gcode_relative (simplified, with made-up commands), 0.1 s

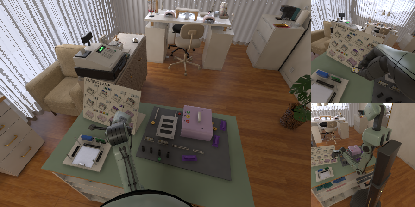R 595 120 215, 23 35 -91, 92 -39 8, 0, tips 19 47 148, 30 65 150, 8 65 149, -14 52 67. Base. Camera 110 -13 867, 69 -11 -72, -16 -99 0

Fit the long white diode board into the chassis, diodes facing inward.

G91 G1 X5.1 Y28.3 Z-0.5
